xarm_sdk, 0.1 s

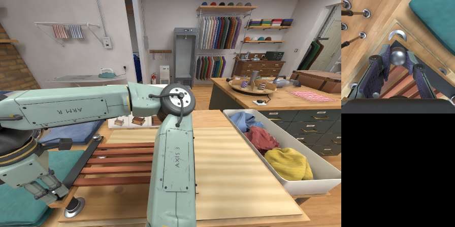R 498 231 161, 0 0 -100, 91 41 0, 29. Base. Camera 241 -28 510, 81 -26 -52, -31 -95 0
arm.set_servo_cartesian([497.8, 231.4, 161.0, 179.9, 0.1, 114.0])
arm.set_gripper_position(208)
base.move(0.0, 0.0, 0.0)

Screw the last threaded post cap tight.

arm.set_servo_cartesian([497.3, 231.6, 161.1, 179.9, 0.0, 111.8])
arm.set_gripper_position(2)
base.move(-0.1, 0.0, 0.0)
